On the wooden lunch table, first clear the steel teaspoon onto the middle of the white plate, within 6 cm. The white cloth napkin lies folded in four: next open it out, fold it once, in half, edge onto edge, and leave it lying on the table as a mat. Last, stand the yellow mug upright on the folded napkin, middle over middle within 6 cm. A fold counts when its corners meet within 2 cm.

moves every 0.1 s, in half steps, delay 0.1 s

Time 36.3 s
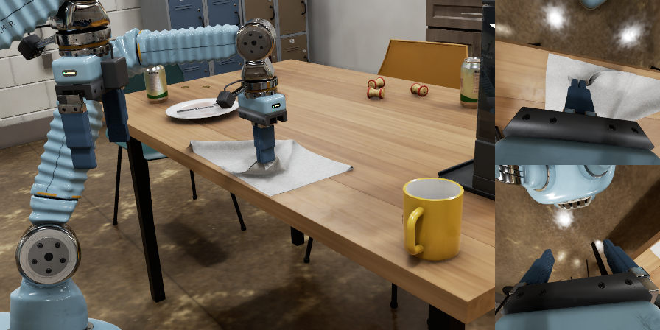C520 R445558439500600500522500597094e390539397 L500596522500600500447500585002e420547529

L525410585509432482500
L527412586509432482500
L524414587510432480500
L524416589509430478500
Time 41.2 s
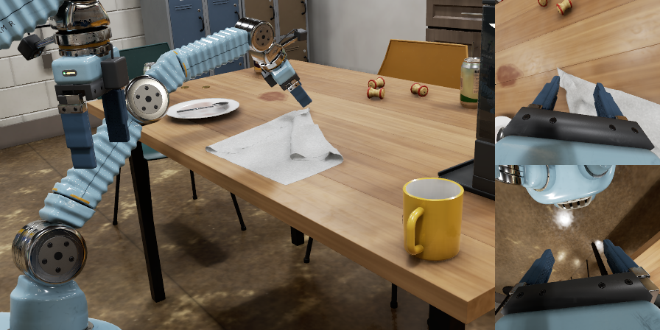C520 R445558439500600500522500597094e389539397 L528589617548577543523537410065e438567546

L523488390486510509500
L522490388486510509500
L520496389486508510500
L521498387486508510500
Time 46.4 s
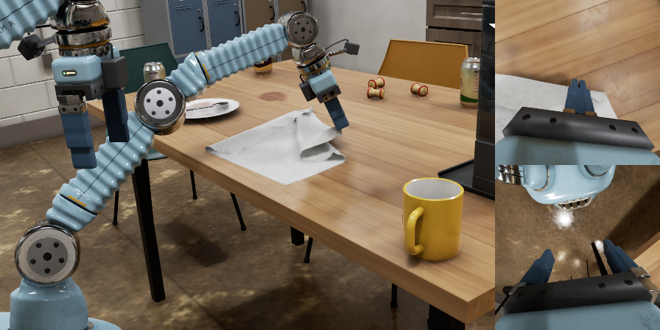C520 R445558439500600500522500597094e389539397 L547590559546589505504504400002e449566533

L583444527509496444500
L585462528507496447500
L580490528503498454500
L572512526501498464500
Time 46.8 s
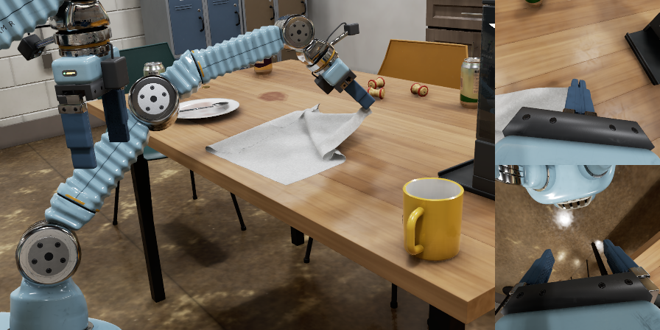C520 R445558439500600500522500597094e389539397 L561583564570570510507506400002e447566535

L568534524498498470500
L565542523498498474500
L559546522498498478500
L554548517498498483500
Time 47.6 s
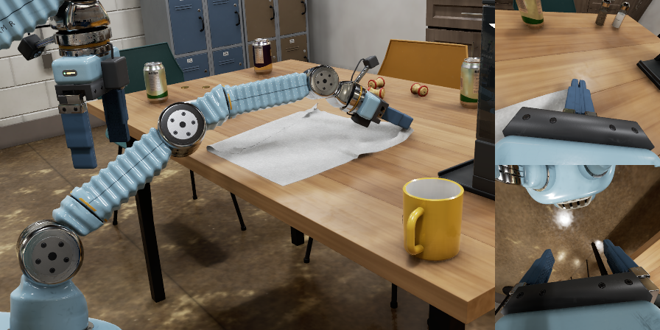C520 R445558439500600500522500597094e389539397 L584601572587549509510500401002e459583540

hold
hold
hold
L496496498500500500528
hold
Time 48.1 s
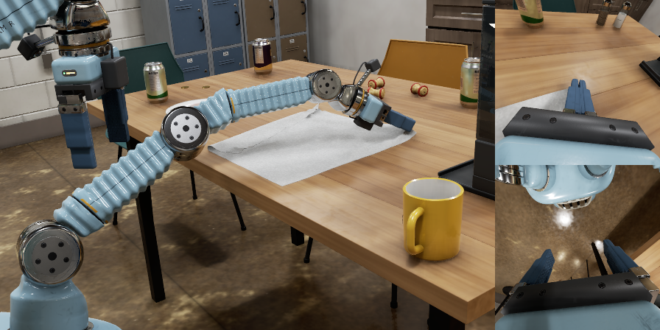C520 R445558439500600500522500597094e389539397 L585601573587549510511501401002e459584540

hold
hold
hold
hold
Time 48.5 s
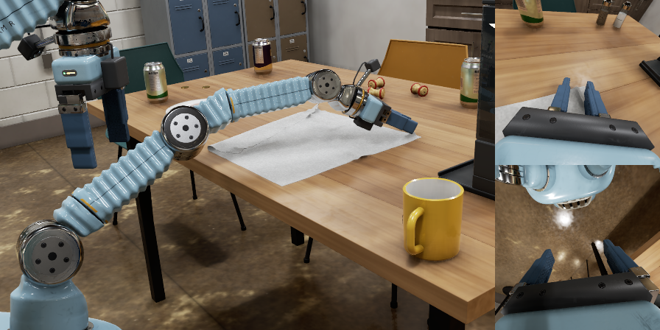C520 R445558439500600500522500597094e389539397 L584601572587549509511500401030e459584540

L495482497500500500513
L489458494
L471440491504502505518
L446438490514506516500
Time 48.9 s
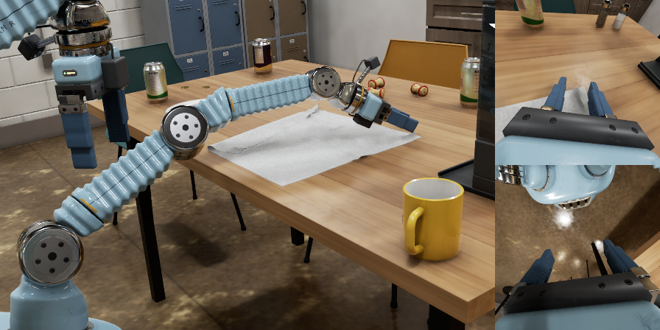C520 R445558439500600500522500597094e389539397 L584598572587549509511500401043e459583539

L420448490527512534507
L397460489539516550500e471452483
L380470492546520560508e470452480
L369476495550520564500e467450476
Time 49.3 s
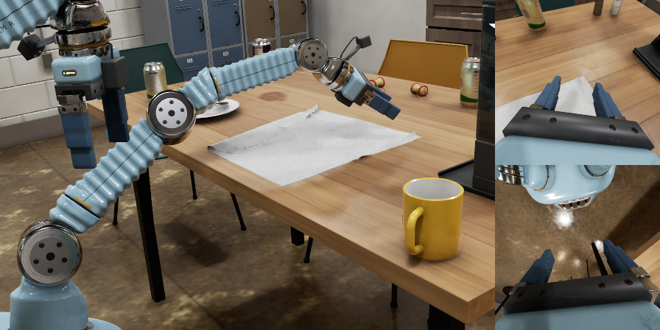C520 R445558439500600500522500597094e389540397 L568588570574566514499522402068e451570536

L369482497539524559500e460450486
L369488495522530552500
L370494498506536544500
L373500497497538541500
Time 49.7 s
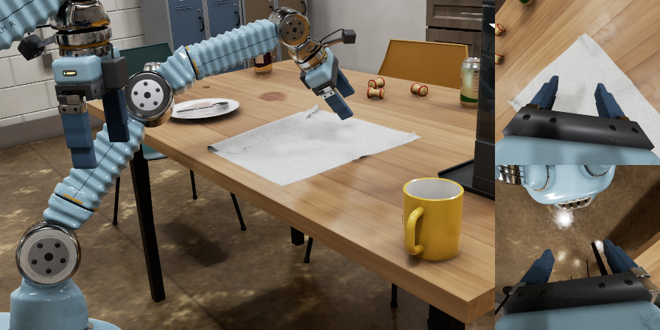C520 R445558439500600500522500597094e390539397 L546585570551583522475539411070e443562535

L369502500495538540503
L370502498495538540500
L368502499495540540500
L369502500495540540500
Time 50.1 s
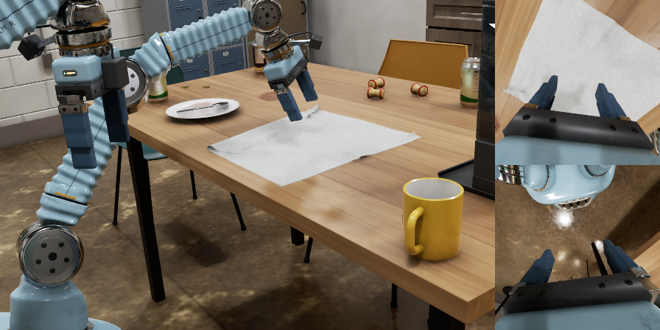C520 R445558439500600500522500597094e390539397 L521586570532594510445527421073e432556537

L368504503495538540500
L368502503495538540500
L395500502495530531503
L439498500497518519500
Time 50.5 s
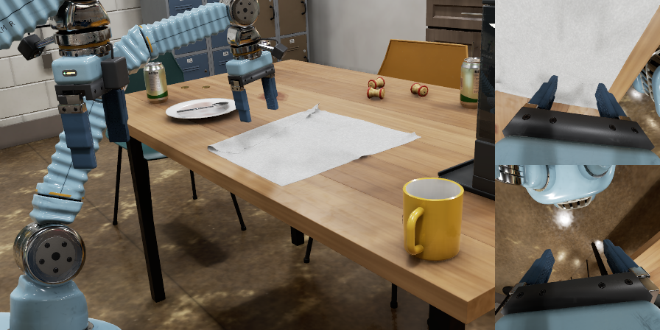C520 R445558439500600500522500597094e390539397 L496587571508600502422508438073e422551536

hold
hold
hold
hold
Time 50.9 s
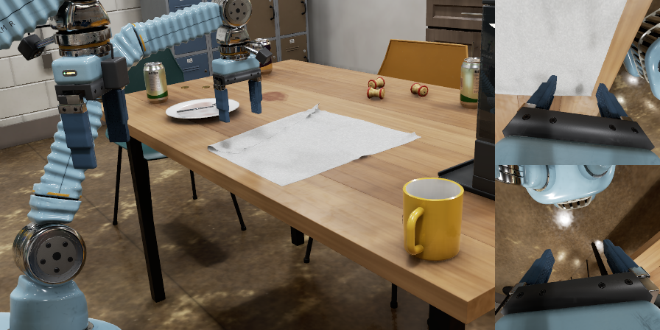C520 R445558439500600500522500597094e390539397 L489587571500600500417500444076e420550536

hold
hold
L497520496500486500481
L496542495500472500462
L496556495500464500500
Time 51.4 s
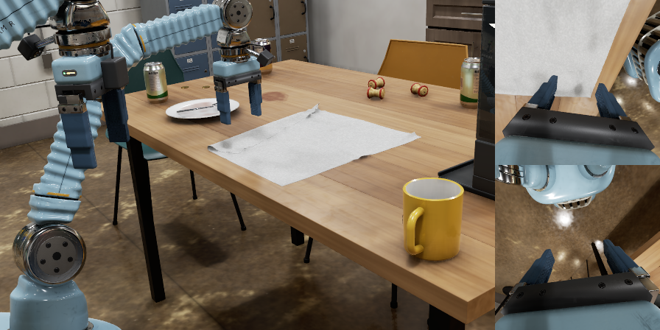C520 R445558439500600500522500597094e390539397 L489591571500600500422500437059e419550536

L495554497500464500468
L496550498500470500500
L496546498500478500500
L496540498501488498500
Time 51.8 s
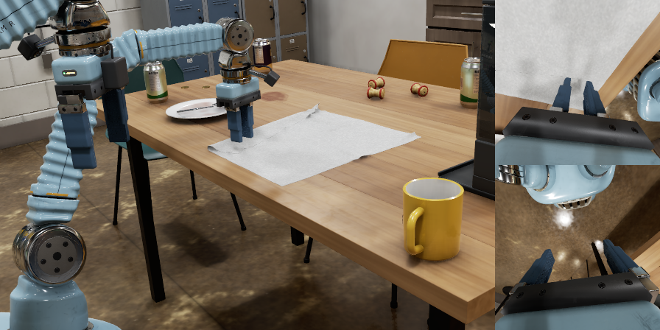C520 R445558439500600500522500597094e390539397 L488601570499600500435500424027e417549535

L496532498
L498518499
L498504499500500500500
hold
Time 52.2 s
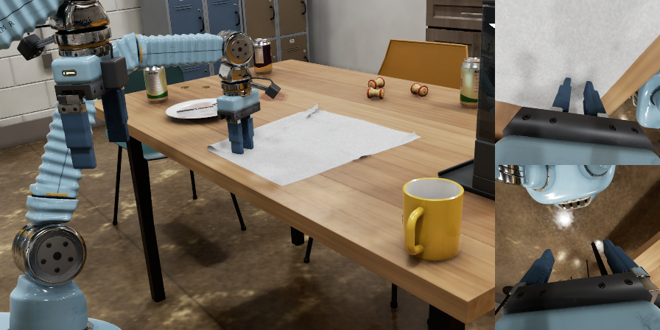C520 R445558439500600500522500597094e390539397 L488607570500600500438500421027e416548535

hold
L498500499500500500490
L498500499500500500490
L498500499500500500490
L498500499500500500492
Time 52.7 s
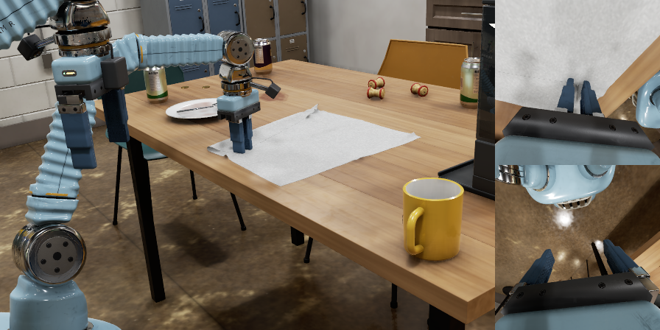C520 R445558439500600500522500597094e390539397 L488607570500600500439500421017e416548535

L498500499500500500492
hold
L498500499500500500495
hold
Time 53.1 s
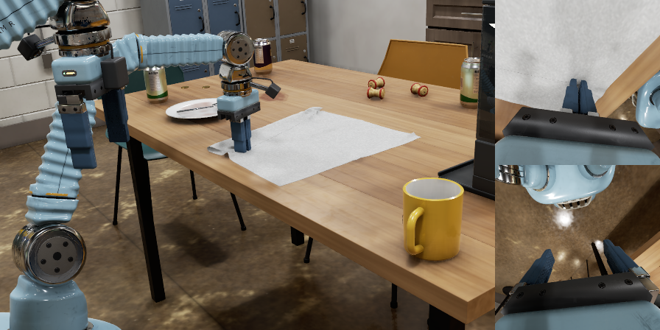C520 R445558439500600500522500597094e390539397 L488607570500600500439500421002e416548535

hold
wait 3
L491470509494504495500
L482438518487506486500
L470418527482508482500
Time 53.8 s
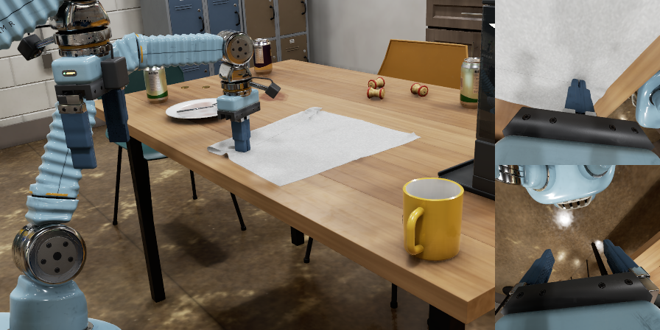C520 R445558439500600500522500597094e390540397 L488606571501600499438500421002e416548535

L465424532482508482500
L461438536481508481500
L454450541479508480500
L449470546478508477500
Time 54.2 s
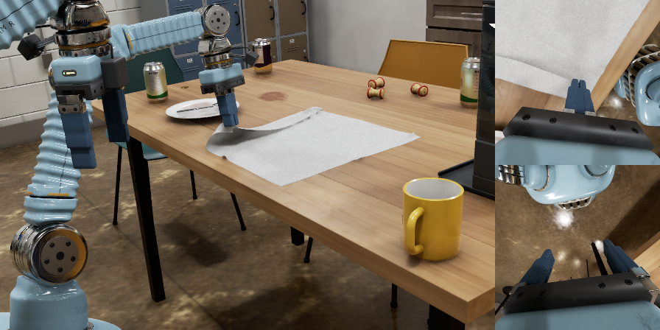C520 R445558439500600500522500597094e390539397 L482592577513598487434498425002e412548536

L447492549478510477500
L447516549479510475500
L449530546480508478500
L454538541482506479500
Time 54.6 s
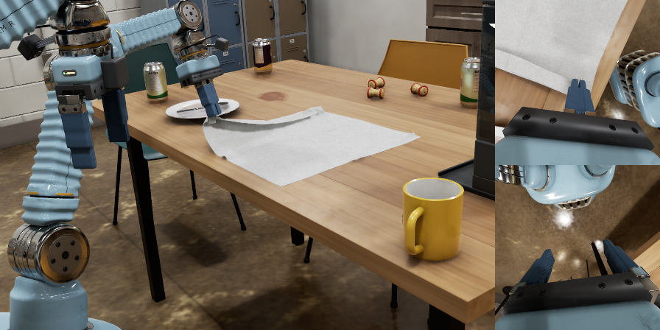C520 R445558439500600500522500597094e390539397 L471590587528591469429498430002e410550540

L458540537484506483500
L460540529488506485500
L461536523490504488500
L463528510495502493500
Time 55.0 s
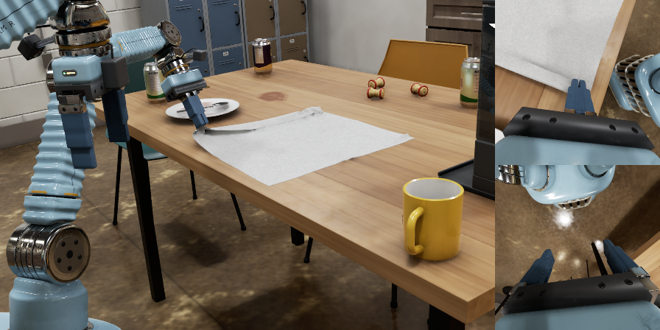C520 R445558439500600500522500597094e390539397 L464598594536584460426499432002e410552544

L466520500
L476508494
hold
hold
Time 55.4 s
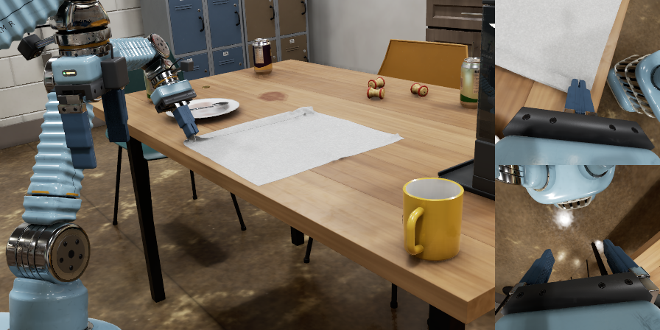C520 R445558439500600500522500597094e390539397 L458602595539582458426500433002e408552544

hold
hold
L496482503491498491500
L495468506482496482500
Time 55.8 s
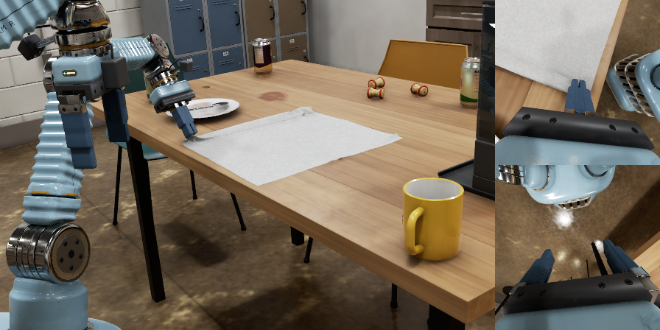C520 R445558439500600500522500597094e390539397 L457602595539582457426500433002e408552544

L492464511478496477500
L492472511477496479500e493522535
L491484513479496480500
L490494515482494482500
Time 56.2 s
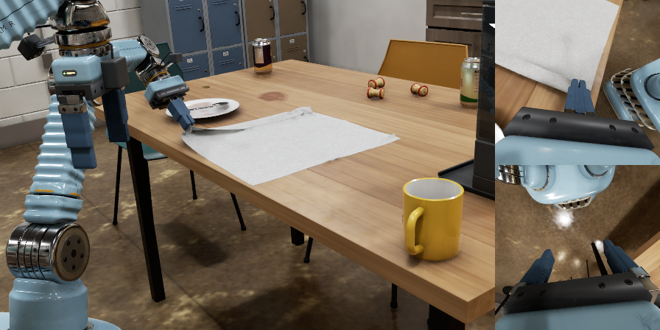C520 R445558439500600500522500597094e389539397 L456597598552567447428500430002e407556551

L489502517483494485500
L487506516485496485500
L490506511489498490500
L495500504
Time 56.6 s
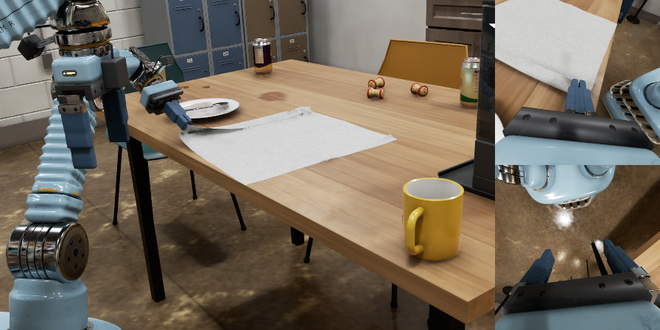C520 R445558439500600500522500597094e389539397 L454598601559557443430500428002e407559555

L498496499
hold
hold
L511476492504496505500
L524458488509492509500
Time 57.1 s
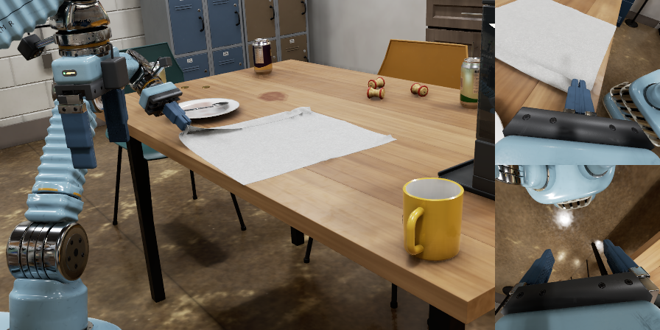C520 R445558439500600500522500597094e389539397 L454598601559556442430500428002e407560556

L533444484512490511500
L533446484511488510500
L538444484507488508500
L543442482505486507500
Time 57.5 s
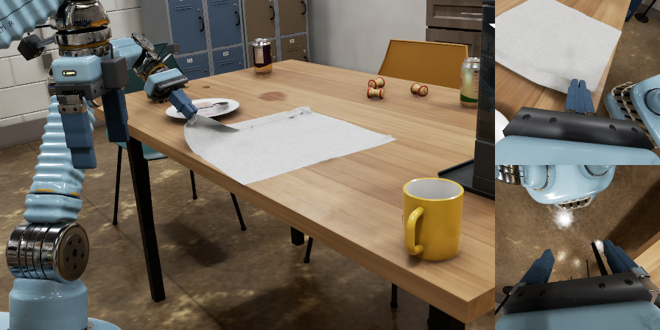C520 R445558439500600500522500597094e389539397 L460590598559563450435500424002e407555550

L546442481506484505500
L543446482504486505500
L529462488504490502500
hold
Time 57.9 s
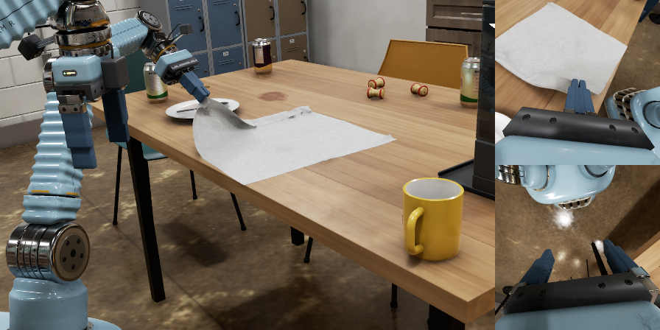C520 R445558439500600500522500597094e389539397 L469579595560568458443500418002e408552545

hold
hold
hold
L521510473513508518500
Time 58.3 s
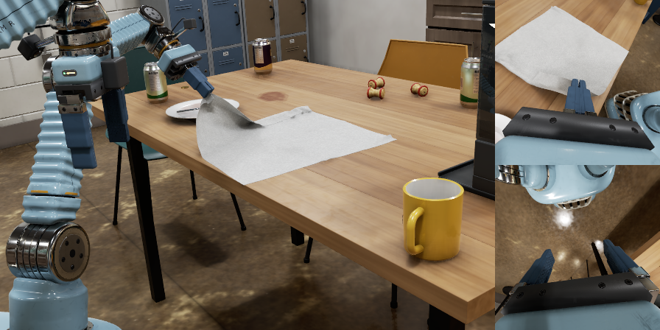C520 R445558439500600500522500597094e389539397 L471577595561568459444500417002e408551544

L545522444526518536500
L559524425537524546500
L558518424538522544500
L554510422530518534500
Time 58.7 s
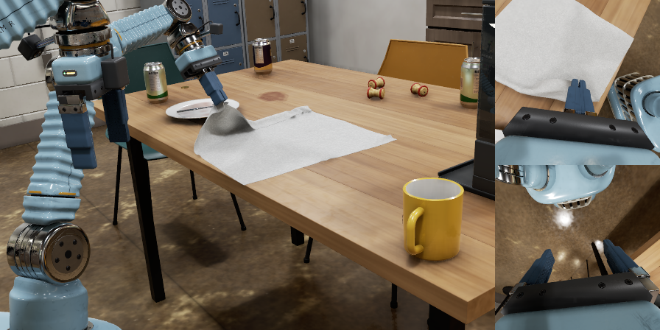C520 R445558439500600500522500597094e389539397 L481582583535588469434500425002e412550540

L552502421523516521500
L550498418517514515500
L551494416516514513500
L552494414516514513500
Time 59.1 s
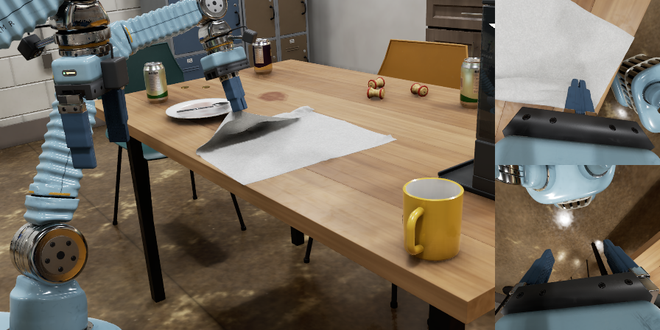C520 R445558439500600500522500597094e389539397 L491583567520596479426501432002e416549536

L552492414516514513500
L549494415516512513500
L544498415516512513500
L532506422514512512500
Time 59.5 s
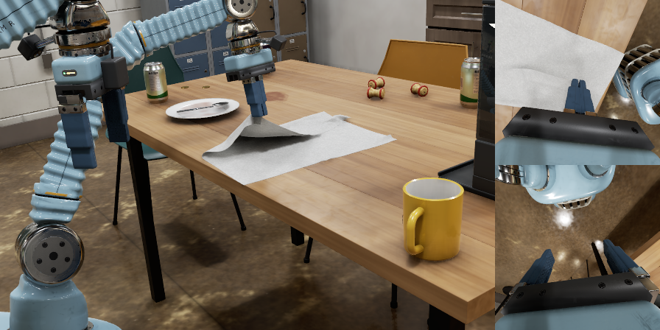C520 R445558439500600500522500597094e389539397 L500583552511599488421501438002e421550534

L516516430511512510500
L501526442508512506500
L490532450506510505500
L478538455507510504500
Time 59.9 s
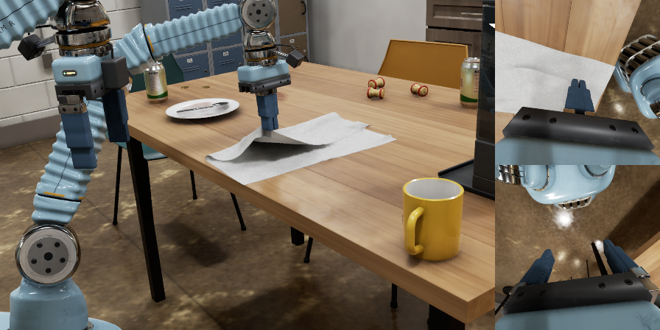C520 R445558439500600500522500597094e389539397 L503587539504600495417500445002e425550531

L473542457507508504500
L469544457507508504500
L469542459504508505500
L478526473503506504500
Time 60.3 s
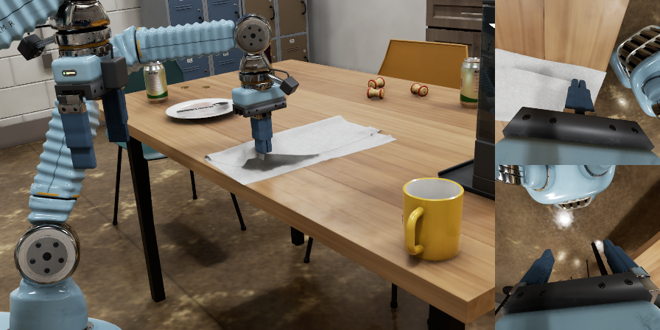C520 R445558439500600500522500597094e390539397 L498597530501600500413500450002e418546529

L490510488
hold
hold
hold
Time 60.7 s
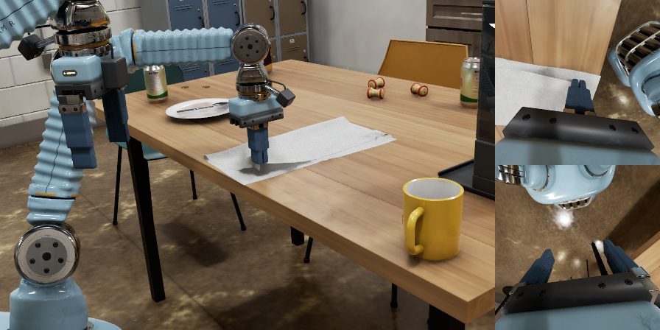C520 R445558439500600500522500597094e390539397 L497599529500600500413500451002e417546529

hold
L493506492
L490518484
L487524477
L488524480
L488522485
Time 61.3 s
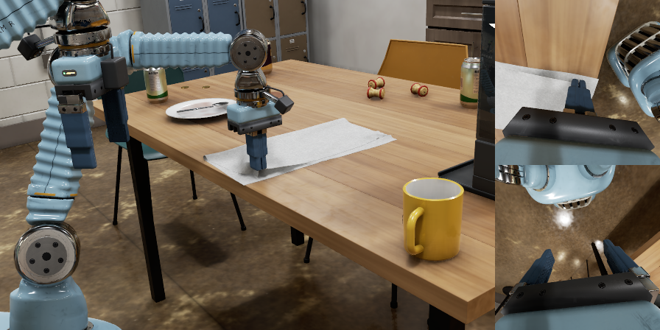C520 R445558439500600500522500597094e390539397 L496602526500600500413500451002e416545528

L492518489
L495510493
hold
hold
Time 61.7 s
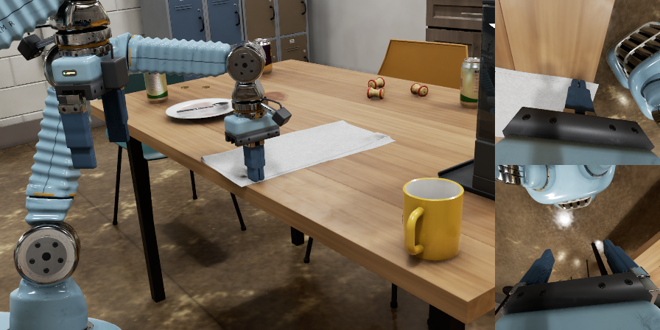C520 R445558439500600500522500597094e390539397 L494606524500600500413500451002e414545528

hold
L498496499500500500525
hold
hold
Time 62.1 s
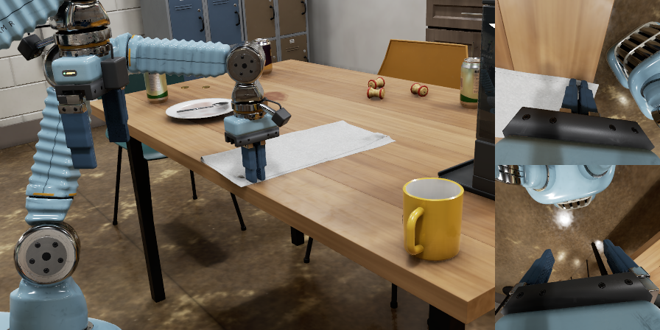C520 R445558439500600500522500597094e390539397 L494606524500600500413500451016e414545528

hold
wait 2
L498494499501500498507
L498478499
L498460499500500500523
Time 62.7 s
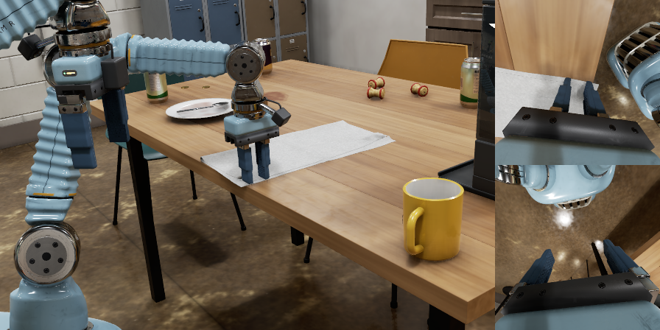C520 R445558439500600500522500597094e390539397 L494605524500600500413500451034e414545528

L504442502
L511438508500498500509
L534446522497486492500
L556460536494472486507
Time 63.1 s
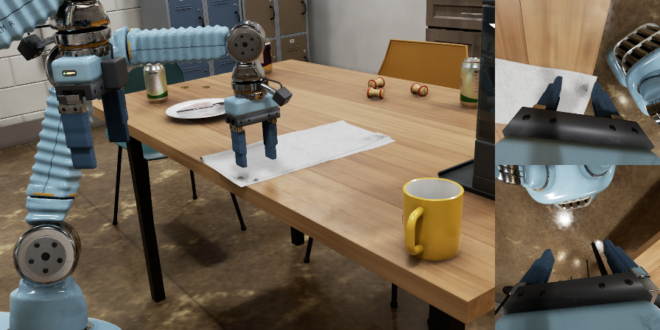C520 R445558439500600500522500597094e390539397 L497595526502600499414501449057e417545528

L576472549492464480500
L584476555492462480506
L587478559491462477500e557532521
L588478560491460477507
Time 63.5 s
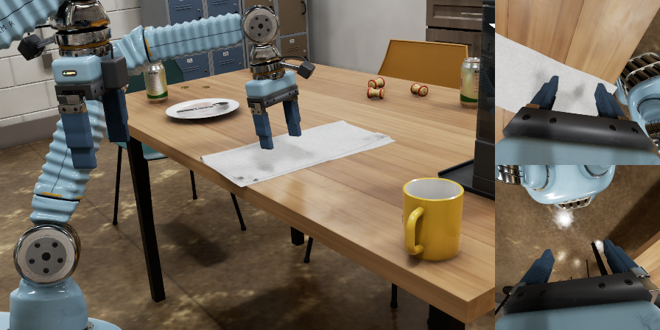C520 R445558439500600500522500597094e389539397 L511590535513599496428506431070e424548530

L588480561491460477500
L588482557491462477503
L590486561492460473500
L594492562488458467500
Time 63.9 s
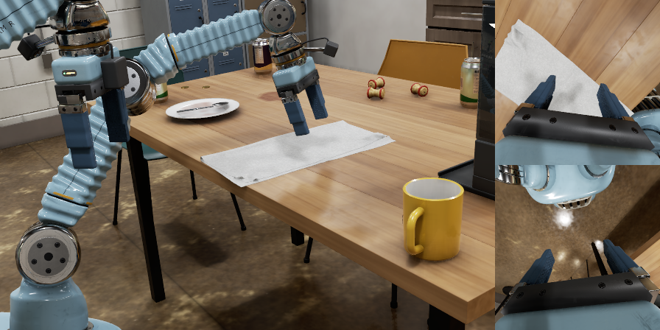C520 R445558439500600500522500597094e389539397 L530587548530595495453511412080e439559533

L596496566487458460500
L599498570484456453500
L600502572484456449500
L598504571484456449500
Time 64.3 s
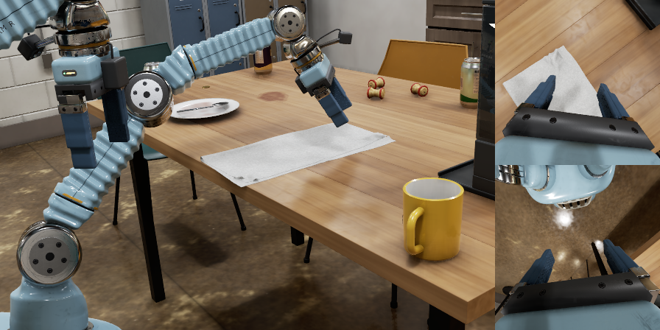C520 R445558439500600500522500597094e389539397 L549588561557582498483510402080e445565537

L597504573484454449500
L590502569485458451500
L559498547491472466500
L524496519
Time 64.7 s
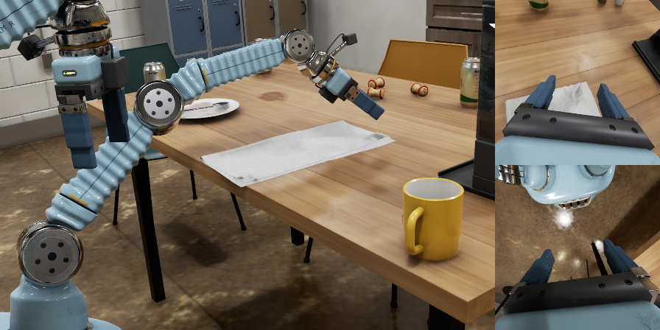C520 R445558439500600500522500597094e389539397 L565589573576564508509501400080e448569539

hold
L498494499
hold
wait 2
L496516500498498508473
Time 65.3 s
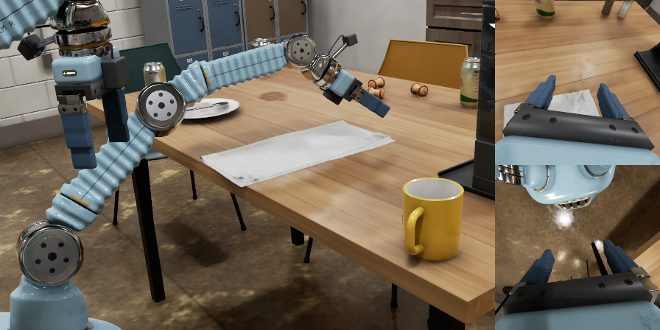C520 R445558439500600500522500597094e389539397 L567589575578562510512501401080e448570540

L492536503497496514460
L494550503497494519460
L495548504497494519467
L500538504
